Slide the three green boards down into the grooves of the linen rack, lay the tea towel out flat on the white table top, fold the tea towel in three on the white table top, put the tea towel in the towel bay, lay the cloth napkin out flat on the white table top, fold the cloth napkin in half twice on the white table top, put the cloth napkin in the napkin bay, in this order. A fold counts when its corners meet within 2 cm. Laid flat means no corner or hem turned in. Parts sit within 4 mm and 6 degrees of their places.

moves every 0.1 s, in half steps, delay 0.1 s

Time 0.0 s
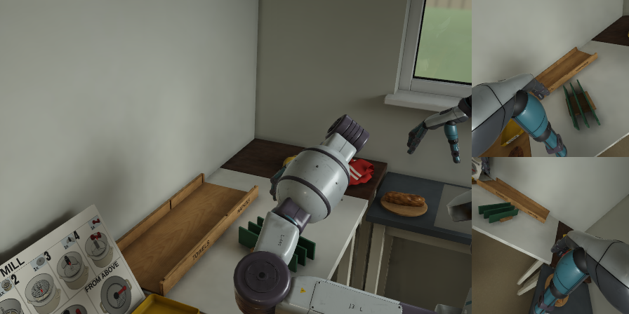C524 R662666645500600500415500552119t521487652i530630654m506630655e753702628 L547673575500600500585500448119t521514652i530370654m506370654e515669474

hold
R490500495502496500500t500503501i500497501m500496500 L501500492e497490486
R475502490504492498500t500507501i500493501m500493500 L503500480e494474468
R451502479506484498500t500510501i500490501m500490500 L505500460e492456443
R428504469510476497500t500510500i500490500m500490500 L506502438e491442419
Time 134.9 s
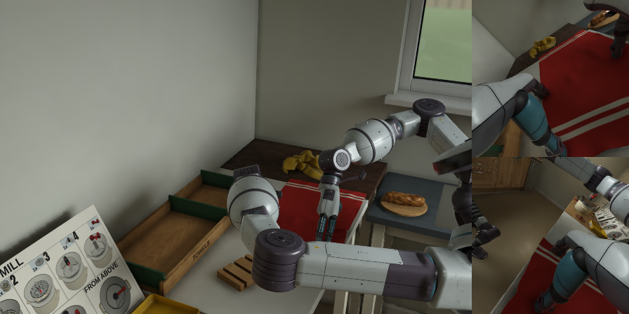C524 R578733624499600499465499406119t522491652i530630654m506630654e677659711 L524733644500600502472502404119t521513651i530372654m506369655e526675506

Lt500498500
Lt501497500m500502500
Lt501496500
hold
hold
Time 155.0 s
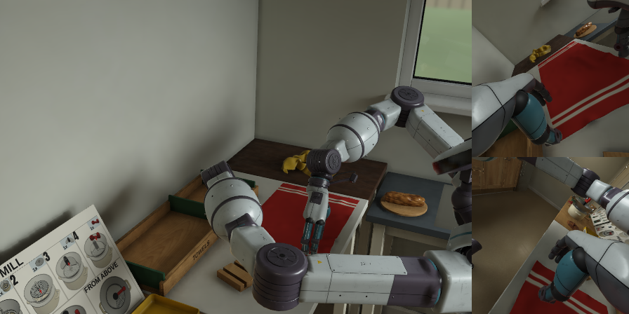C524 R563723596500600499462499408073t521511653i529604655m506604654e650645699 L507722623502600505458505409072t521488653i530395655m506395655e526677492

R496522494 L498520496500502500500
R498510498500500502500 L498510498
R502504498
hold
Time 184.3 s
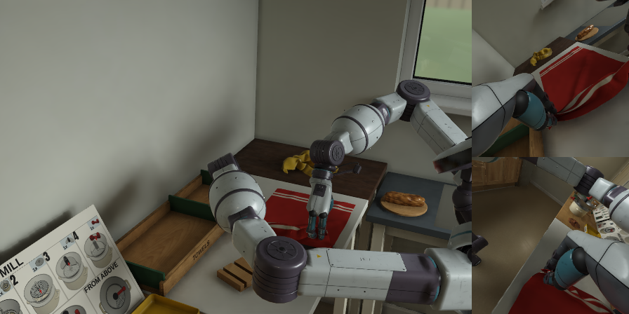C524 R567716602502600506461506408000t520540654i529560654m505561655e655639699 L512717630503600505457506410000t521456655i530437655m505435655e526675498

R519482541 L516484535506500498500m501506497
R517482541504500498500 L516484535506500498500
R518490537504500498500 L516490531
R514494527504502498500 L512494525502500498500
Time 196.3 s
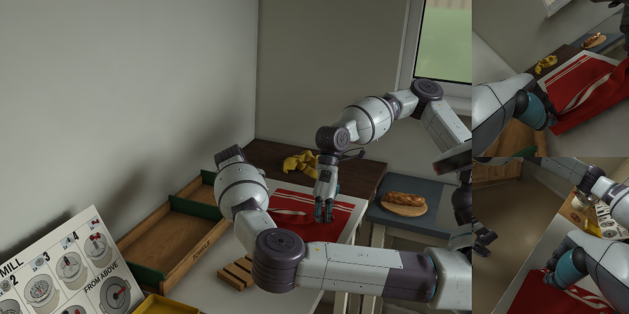C524 R574711617505599512460513409000t520540654i529560654m505561655e667639702 L518712643506599512458513410000t521456655i530437655m506435655e526675506

R516514533504502498500 L516514533504500498500
R520522537506502498500 L518524535504500496500
R517526539506502496500e521518511 L516526537506500496500
R516532537506502496500 L514532533508500497500
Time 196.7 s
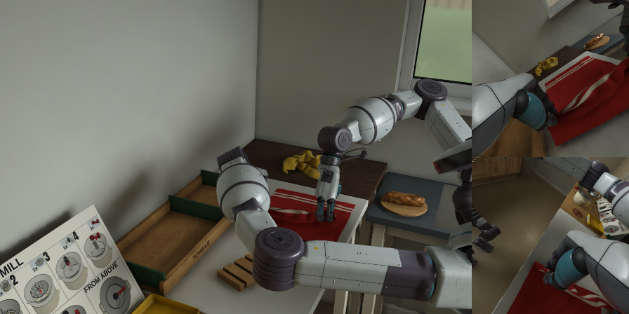C524 R577714623506599515459516410000t520540654i529560654m505561655e671640704 L521715649508599514458516411000t521456655i530437655m506435655e526677510

R512538533506500496500 L512536527508500499500
R512544525508500497500 L509540521506500498500e500526506
R511544519508500497500 L509542519506500496500
R507542515 L507540515
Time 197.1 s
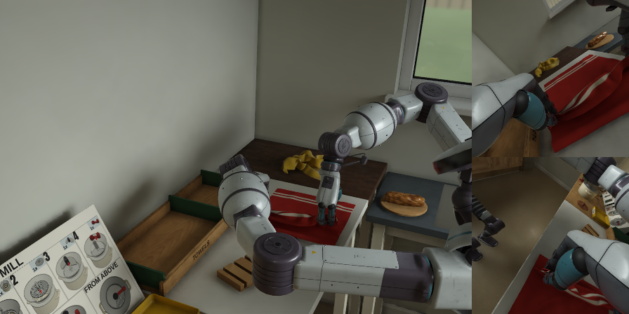C524 R579722629509598519459521411000t520540654i529560654m505561655e673643706 L523723655509598519458521412000t521456655i530437655m506435655e526682513

R503536510504500498500 L505534510504500498500
R504530506 L504526506504500500500
R502520502 L502520502
R500510500502500500500 L500510502
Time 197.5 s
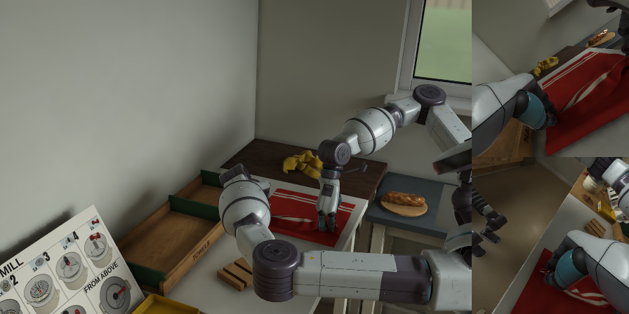C524 R580729632510597521459524412000t520540654i529560654m505561655e673645706 L524729657510597522458524412000t521456655i530437655m506435655e526688514

R500504500
L500508500500500498500
Le500496498
hold
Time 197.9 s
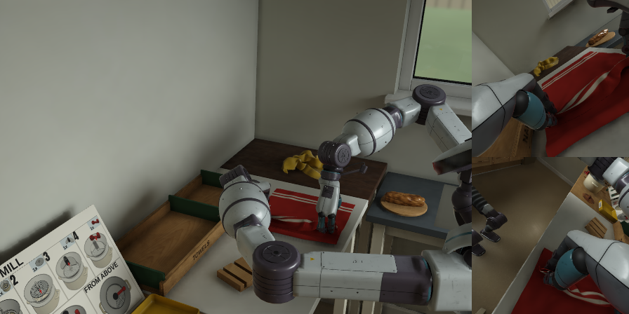C524 R580730632510597522459524412000t520540654i529560654m505561655e672645706 L524730657511597522459525412000t521456655i530437655m506435655e526689513

hold
hold
hold
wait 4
R498492496498500500500 L498490498
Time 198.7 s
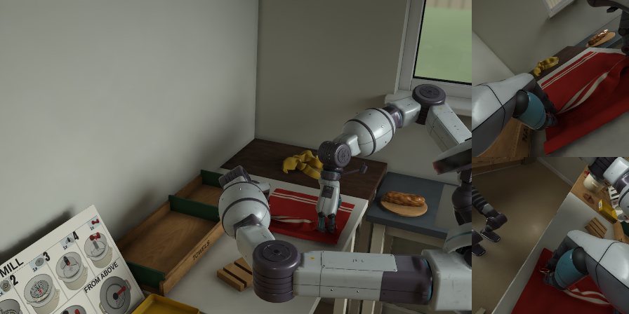C524 R580730632510597522459524412000t520540654i529560654m505561655e672645706 L524730657511597522459525412000t521456655i530437655m506435655e526688513

R497480492 L496480496498500502500
R493466483498500502500 L493464489
R490456475496500502500 L491454481496500502500
R484456467494500502500 L486452471494500504500
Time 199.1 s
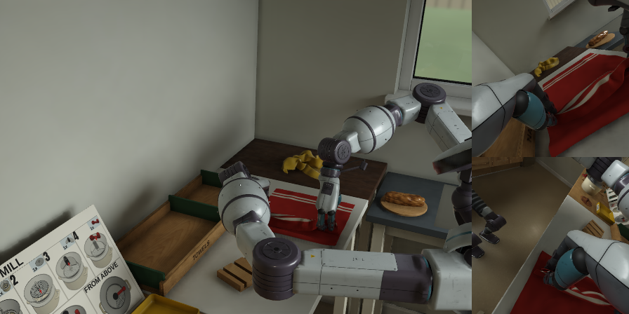C524 R579724628509598520459522412000t520540654i529560654m505561655e672643705 L523724655510597521458523412000t521456655i530437655m506435655e526685512

R479460458494500504500 L482458463492500505500e499458480
R475468452492500505500 L477468454490500505500
R473474448490500505500 L475476450488500503500
R475484448488500505500e470506494 L475486448488500503500
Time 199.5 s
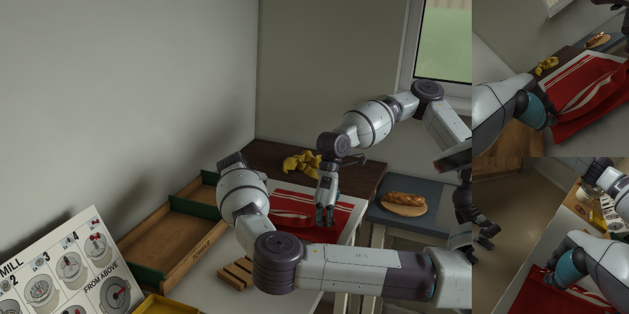C524 R575717620507599516458517411000t520540654i529560654m505561655e668640703 L519717647507599515458517411000t521456655i530437655m506435655e526679509

R474490446486500505500 L473492448488500505500
R474504446485500507500 L475502450487500507500e500478472
R473514448487500507500 L475510452487500507500
R479520456487500507500 L477518456488500505500
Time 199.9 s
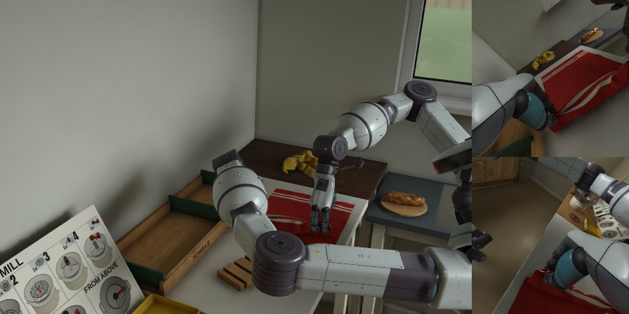C524 R570716609503600507458508410000t520540654i529560654m505561655e662641702 L514717636503600507457508410000t521456655i530437655m506435655e526675503

R482522465490500505500 L482520465490500503500
R490522475492500503500 L488520475492500503500
R493516483 L493516483
R500508498 L500510498
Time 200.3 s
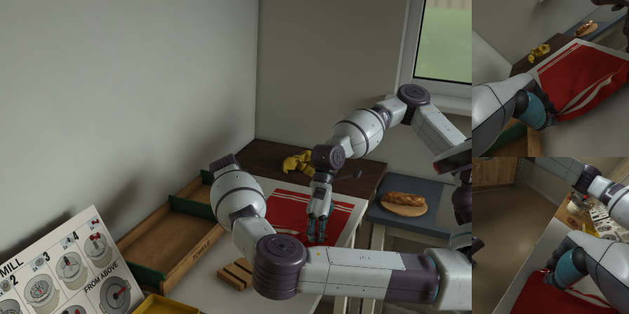C524 R566721602501600501458501409000t520540654i529560654m505562655e656644701 L511721629500600501457501410000t521456655i530437655m506435655e526675499

R505504510 L505506508502500498500e500500504
R512504525504500498500 L511506521504500496500
R516506533506500496500 L514506529508500497500
R518506537508500497500 L516508533510500497500
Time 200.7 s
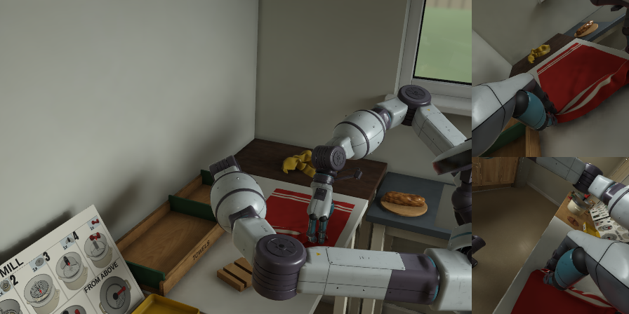C524 R568722605501600502458503409000t520540654i529560654m505562655e657645702 L512722632502600503457503410000t521456655i530437655m506435655e526675500

R518508537508502497500 L516508533510500495500
R518508537510500495500 L518510535508500495500e501516516
R517508539510500495500 L518508537510500495500
R519508539510500495500 L518510535510500497500
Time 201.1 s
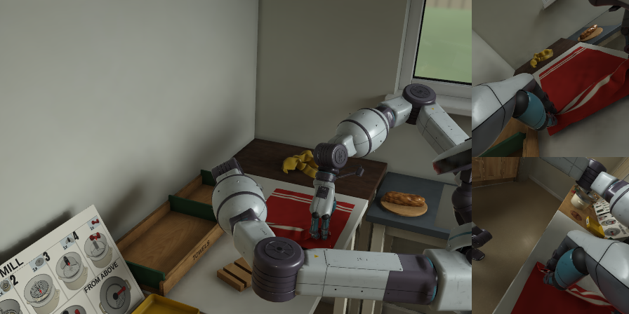C524 R572723614504599509458510410000t520540654i529560654m505561655e663643703 L516723640505599510458512410000t521456655i530437655m506435655e525679504

R519510539510500495500 L516512533510500497500
R520510537510500495500 L516510535510500495500e501518516
R518512537510500495500 L516512535510500495500
R516514535510500495500 L516514531508500497500
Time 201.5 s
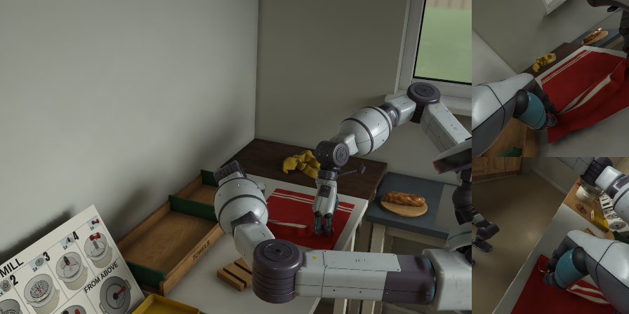C524 R575725621507599515458516411000t520540654i529560654m505561655e666643704 L519726646508598516458518411000t521456655i530437655m506435655e525683506

R514516529508500497500 L514516527506500496500
R512514523506500496500e510506505 L511514521506500496500
R511512519506500498500 L507512517
R507510513504500498500 L505508512504500500500
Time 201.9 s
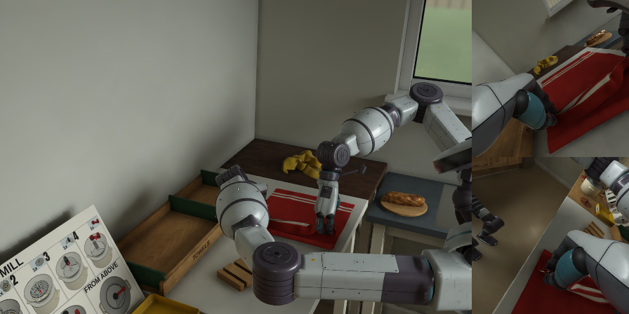C524 R578728627510598520459522412000t520540654i529560654m505561655e669643705 L521728652510597521458523412000t521456655i530437655m506435655e526687510

R505506508504500498500 L505508508
L504504504502500500500
hold
hold
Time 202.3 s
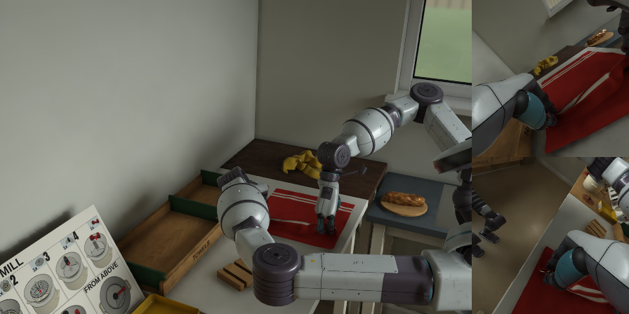C524 R579729629510597522459524412000t520540654i529560654m505561655e670643705 L522729654510597522458524412000t521456655i530437655m506435655e526688511

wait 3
Rt502517495 Lt502483495i499510496m500505498
Rt501507498i500505501m500507500 Lt501494498i499499500m500495500
Rt501486500i501529504m500530503 Lt500516500i500474503m500475501
Rt501472499i501543501m500540500 Lt501529500i500460501m500461501
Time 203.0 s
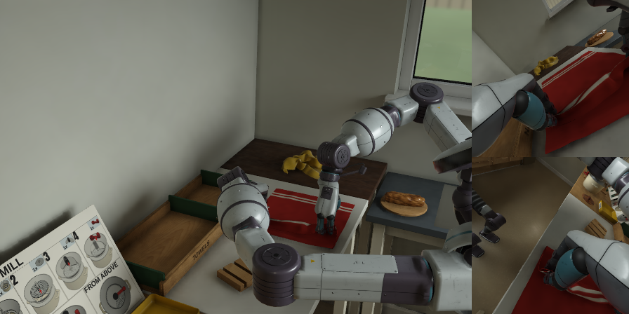C524 R579729628510597522459524412003t520541654i529562654m505566655e669643705 L522729653510597522458524412003t521457654i530437655m506431655e526688510

Rt500471499i500538499m501531499 Lt501529500i500464498m500471499
Rm501516497 Lt500520499i500481497m500485498
Ri500508498 Lt500508498i500493498
hold
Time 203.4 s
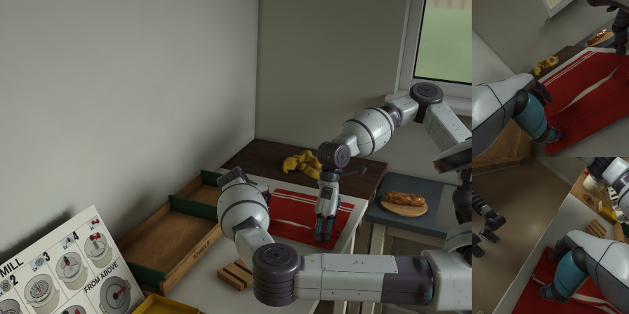C524 R579729628510597522459524412071t521512653i530603655m506603655e669643705 L522729654510597522458524412070t521487654i530397655m506397655e526688510

Lm500499500
hold
hold
R500500502498500500500 L500500502498500500500
R502498506496500502500 L502498504496500502500
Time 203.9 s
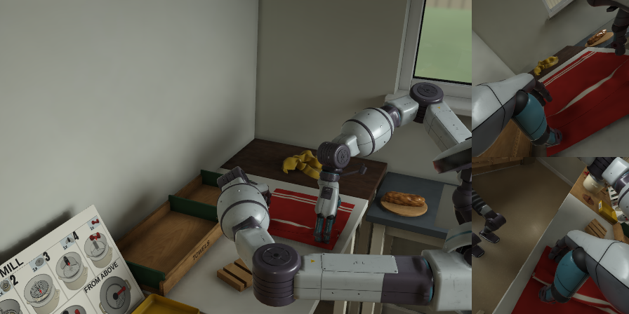C524 R579729628510597522459524412073t521511653i530604655m506604654e669643705 L522729653510597522458524412073t522489653i530395654m506396655e526688510

R503496508496500502500 L504496506496500502500
R505494510494500504500 L505494508496500502500
R505492510494500504500 L505492510494500504500
R505492512492500503500 L505490512492500503500
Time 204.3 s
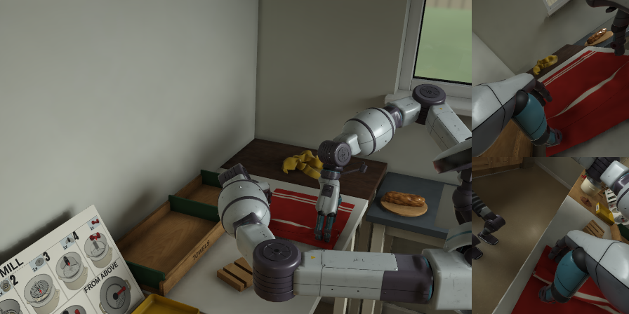C524 R580729630509598518458520411073t521511653i530604655m506605654e672645706 L523729655509598519458521412073t522489653i530395654m506396655e526687512

R505488512492500503500 L507486515492500505500e502466524
R507484513492500505500 L507484515492500505500
R507478513492500505500 L507476513490500505500
R507472511492500503500 L507472511490500503500
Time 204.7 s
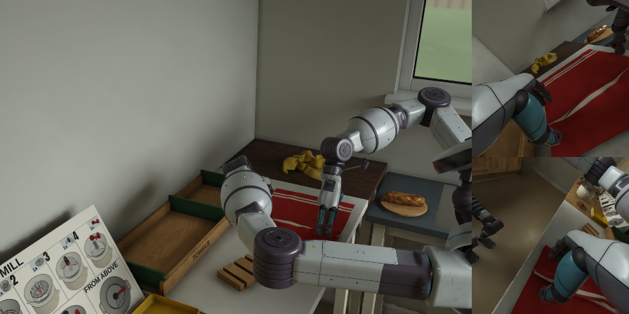C524 R581726632505599513458514410073t521511653i530604655m506605654e678648708 L524726657506599513458514411073t522489653i530395654m506395655e526681517

R503468508492500501500 L503468508494500504500
R502468506494500502500 L502468506496500502500
R500472504 L502470504
R500478502 L502476504
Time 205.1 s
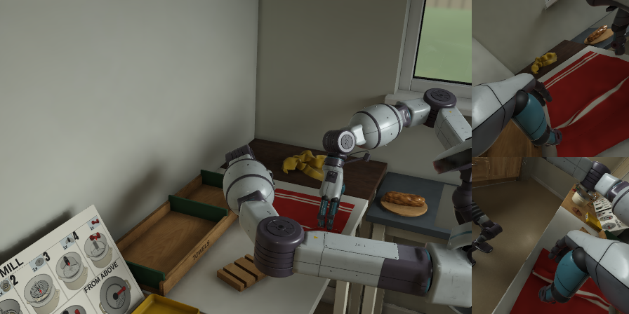C524 R581719634504600508458509410073t521511653i530604655m506605654e684649709 L525719659504600508457510410073t522489653i530395654m506395655e527675522

R500488500
R500496500
hold
hold
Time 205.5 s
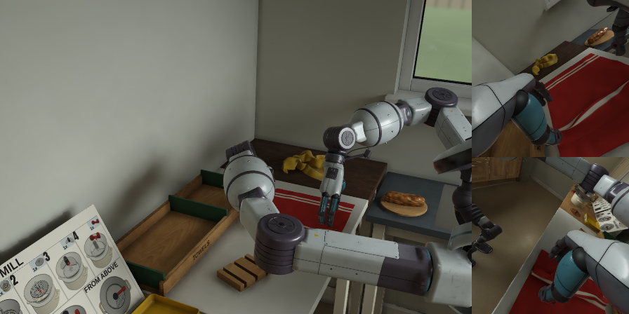C524 R581717634504600508458509410073t521511653i530604655m506605654e684649709 L525718659504600508457509410073t522489653i530395654m506395655e527675522

hold
R498504502t501498501i500503500m500503501 L502502498t500503500i500497500m500497500
R496508506t501495501i500506500m500506501 L506506494t500506500i500494500m500494500e499496490
R493514510502500498500t500492500i500509500m500509500 L509514493502500500500t500509500i500491500m500491500
R493518510504500498500t500490500i500510500m500510500 L513518491504500498500t500510500i500490500m500490500
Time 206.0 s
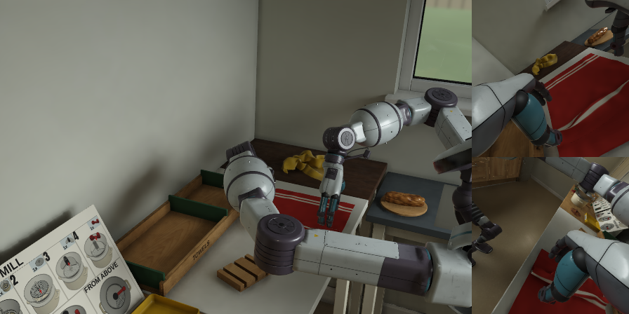C524 R581718634504600508458509410079t521508654i530608655m506608655e684649709 L525718659504600509457510410079t522491653i530392654m505392655e527674522

R493522510504500498500t500489500i500510500m500511500 L513522493506500496500t500511500i500490500m500489500
R495526510504500498500t500489500i500510500m500511500 L513524493506500496500t500511500i500490500m500489500
R497526510504500498500t500490499i500509500m500510500 L508528497504500496500t500510500i500493501m500489500
R499524510504500498500t500492498m500509499 L506528498504500498500t500508499i500495500m500491500
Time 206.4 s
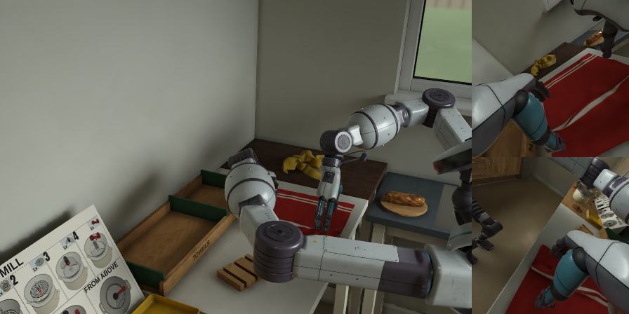C524 R580722636505599510458512410107t521494654i530622655m506621655e682650709 L528722657506599512458513410106t521505653i530379654m505379655e526678518

R500522506i500505499 L504526500504500498500t500505499i500495499e498514494
R502520504502500500500 L504520502
R502516502m500501500 L502516502
R502512504 L502512502
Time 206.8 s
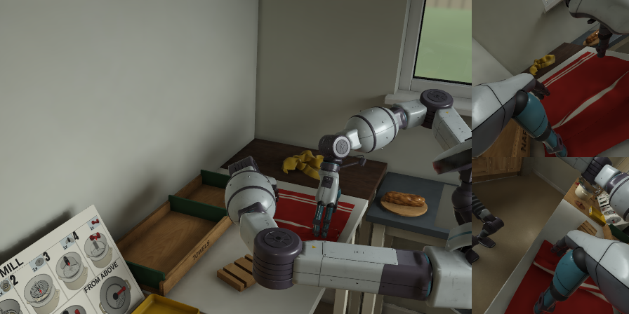C524 R580727638506599512458514410119t521487652i530629654m506630654e681650709 L529728657507599515458516411119t521514652i530370654m505370655e526682516

R503508510 L503508510
R509504517 L509506519
R512502525 L514504527
R514500527 L516502533
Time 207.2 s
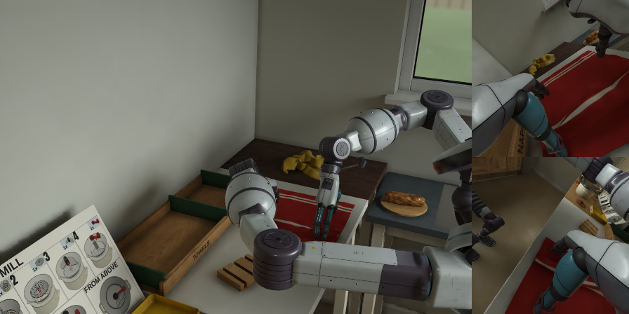C524 R581729640506599513458514410119t521487652i530629654m506630654e683651710 L530729659507599515458516411119t521514652i530370654m505370655e526682518

R514500529 L518500535
R516500529 L518500535e508492535
R514500529e528516506 L516498535
R514498529 L518498535
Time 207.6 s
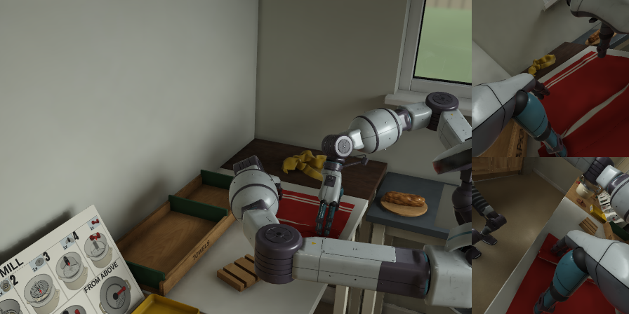C524 R584729646506599512458514410119t521487652i530629654m506630654e689654711 L533729667507599514458516411119t521514652i530370654m505370655e528681526

R512502527 L518502533
R510498525 L514498531
R511498521 L512498527e508492527
R511494521 L512496525
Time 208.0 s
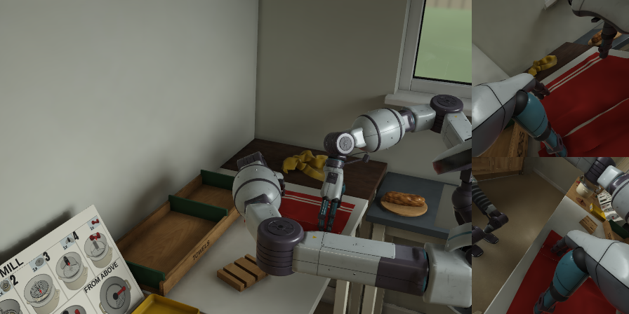C524 R586729651506599512458514410119t521487652i530629654m506630654e693656712 L536729673507599514458516411119t521514652i530370654m505370655e529682531

R511492521 L512490525
R512490523 L512490523
R512486525 L512486525
R512484527 L512486525
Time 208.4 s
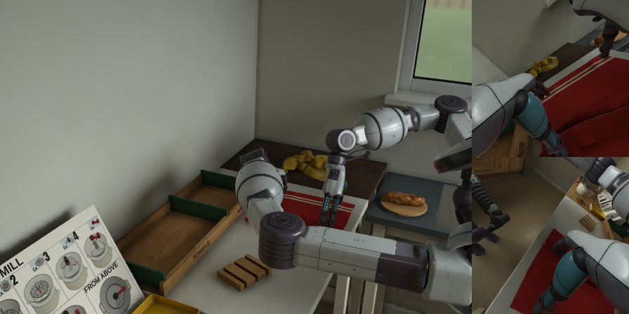C524 R588727655506599512458514410119t521487652i530629654m506630654e697656712 L538728678507599514458516411119t521514652i530370654m505370655e530680536

R514488529 L514488529
R516494533 L516494533e512490533
R518500537 L518500537
R518502537e524518502 L516500535
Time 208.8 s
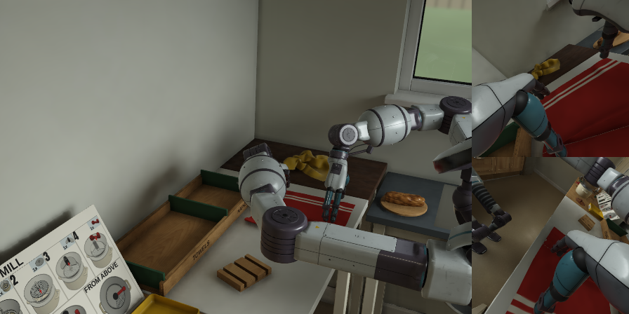C524 R591725661506599512458514410119t521487652i530629654m506630654e702658712 L541725684507599514458516411119t521514652i530370654m505370655e532679542

R514496531 L518494531
R512486527 L512484527
R509472519 L511472519
R507468513 L505468510
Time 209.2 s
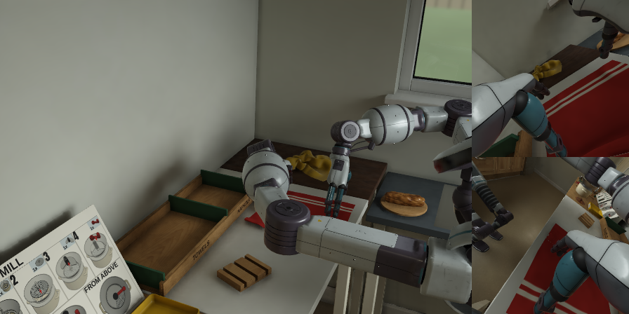C524 R594724668506599512458514410119t521487652i530628654m506630654e706660712 L544724690507599514458516411119t521514652i530370654m505370655e535678549

R502478504 L502476504
hold
R500500500
R500500500
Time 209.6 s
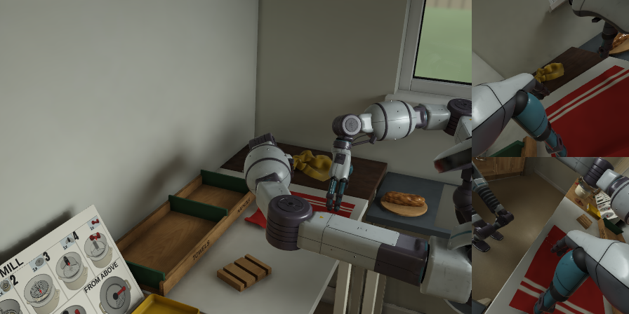C524 R595720670506599513458514410119t521487652i530628654m506630654e708659712 L545720692507599515458516411119t521514652i530370654m505370655e536676550

hold
L502500500
hold
hold
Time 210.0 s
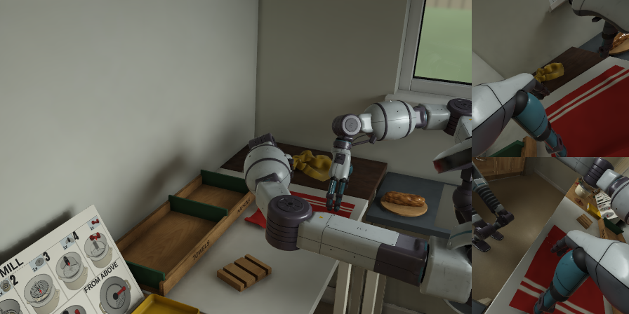C524 R595719670506599513458514410119t521487652i530628654m506630654e708659712 L545720692507599515458516411119t521514652i530370654m505370655e536676550

hold
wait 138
Rt500507501i500498500m500498500 L495492490500498500500t500497501i500501500m500501499
Ri500495500m500495500 L490482475500494500500t500493502i499504501m500505500e488480471
Rt500506501i500496500m500494500 L481468457500490500500t500490501i499507501m500508500
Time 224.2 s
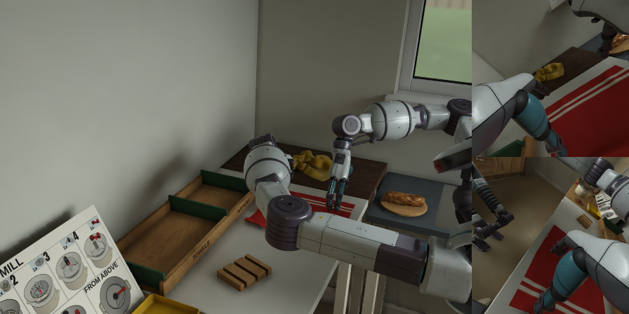C524 R595720670506599512458514410116t521491652i530625655m506629654e708659712 L544719691507599515459516410119t521513652i530372654m505371654e536676549

Ri500501499m500494500 L476460440502486500500t500489500i500509500m500510500
Ri500504498 L473454430502484498500t500496500i500505500m500505500e476462416
Ri500505498 L471456424502484498500t500497500i500504500m500505500
Ri500508497 L471462422502482498500t500497500i500501500m500501500
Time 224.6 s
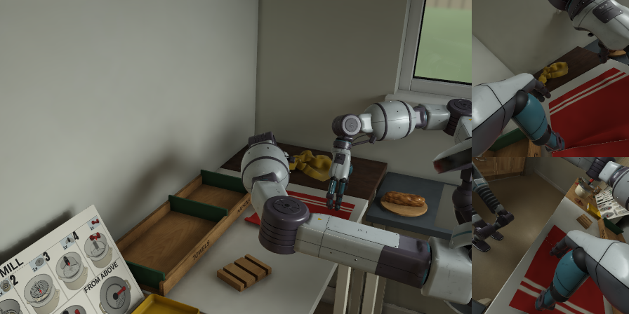C524 R595719670506599512458514410106t521494653i530618657m506623654e708659712 L540711679505599516468517407101t522502653i530380655m505380654e531670536

Rt500505501i500507498m500498500 L473470418502480498500t500493500i500504500m500502500e483468401
Rt500500501i500508498m500499500e500504500 L476474414504478498500t500499500i500502500m500502500
R498500500t500499500i500503498 L480474410506476500500
R490496501 L484472409508476501500m500502500
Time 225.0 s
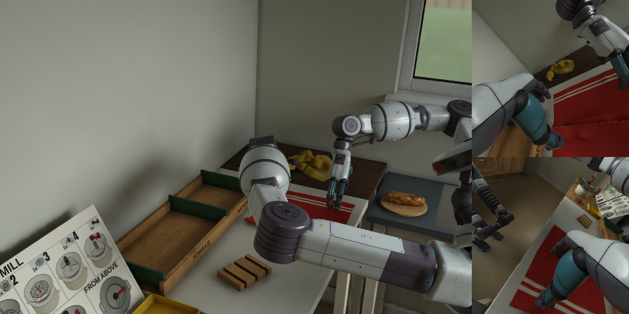C524 R594719670506599512458514410107t521495654i530624655m506621654e708660712 L534704660502598521484521403095t522499653i530384655m506383654e528660510

R484502503498500500500i500498499 L488482407506476500500t500501500
R467502508494500502500 L488484409506476498500e509470392
R455504511492500503500 L488484409506476498500
R449506511492500503500 L490486407506478500500
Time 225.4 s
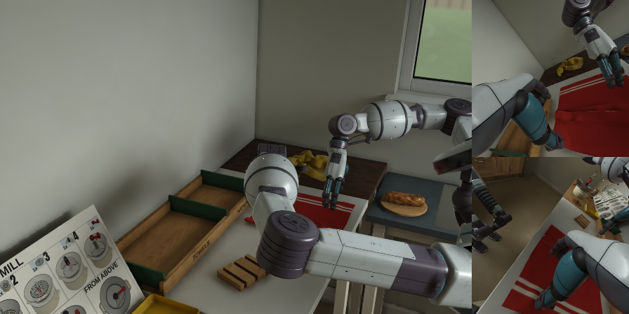C524 R589720671505599509458510410107t521494653i530622654m506621654e703659712 L532700641498597526501526403095t522499653i530384655m506384654e530654488

R447506510494500506500 L490488407506478500500e521484397
R445506512494500506500 L492490407506476500500
R445510512494500504500 L492488409506476498500
R445514512494500504500 L492492409504476498500
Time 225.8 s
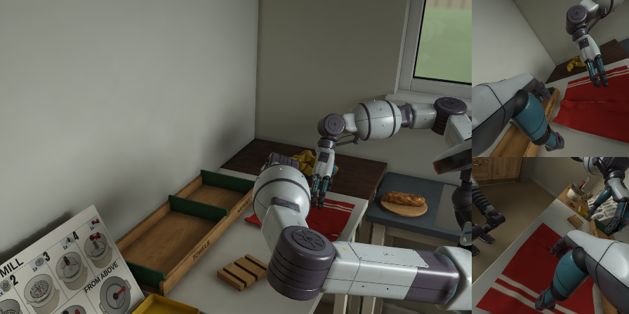C524 R578721673502600504458504409107t521494653i530622654m506621654e694658712 L530698622493595530517531406095t521499653i530384655m506384654e535653467

R447518512496500504500 L490494409504476500500e530510406
R451524513496500504500 L490496407506476500500
R455528509496500504500 L492496409506476500500
R467528508496500504500 L490500409506474502500e534546412
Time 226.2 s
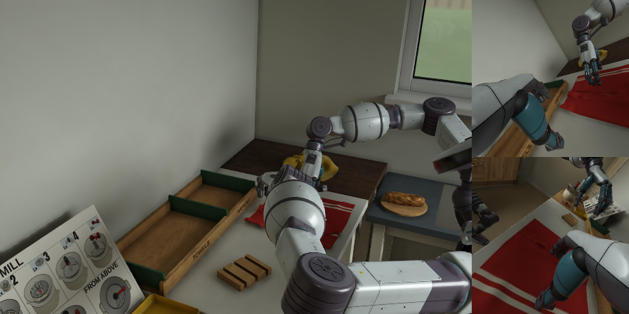C524 R569725674500600500458500409107t521494653i530622654m506621654e687658712 L528697606489594533531535411095t521499653i530384655m506384654e540655452

R480526505496500502500 L490502409506472504500
R492524503 L490504407504470502500
R500524500 L492500409504472502500
R502518500 L493500419504474502500
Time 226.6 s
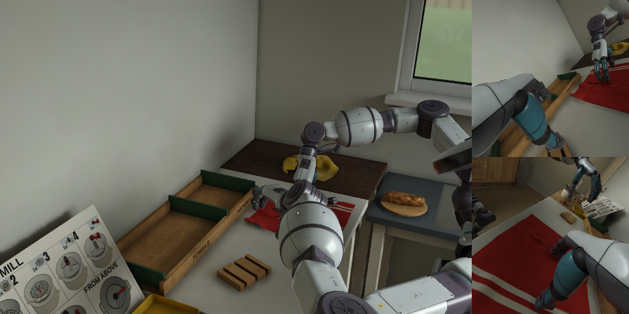C524 R565731675500600498458498409107t521494653i530622654m506621654e682661712 L526697585479592534549540422095t521499653i530384655m506384654e550666431

R500514500 L493502429504478504500
R498510500 L493504449502482502500
R500510500 L496502466502488502500
L499500484
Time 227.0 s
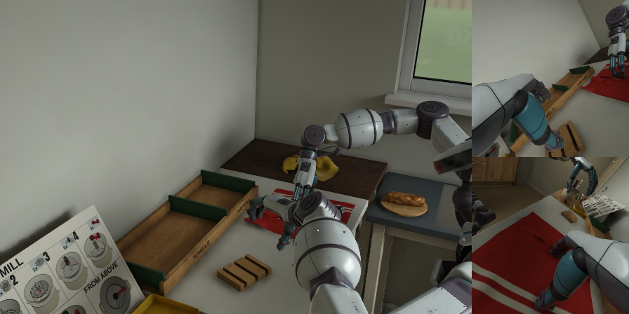C524 R565733675499600498458498409107t521494653i530622654m506621654e682662712 L525697574473590533557543430095t521499653i530384655m506384654e557670422

hold
hold
hold
hold
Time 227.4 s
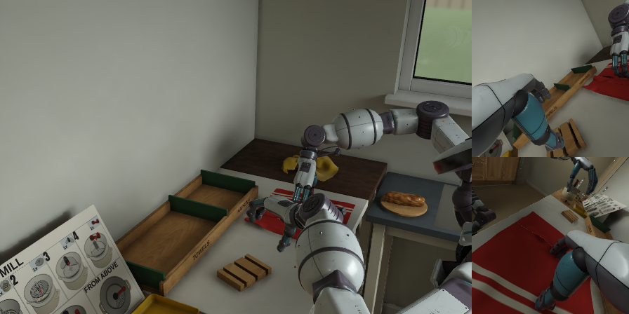C524 R565733675500600499458499409107t521494653i530622654m506621654e682662712 L525697573473590533558543430095t521499653i530384655m506384654e558671421

hold
R504504498498504502500
R506504496498508502500
R513504493498514500500 L500500500
R517504489498518500500t502500500
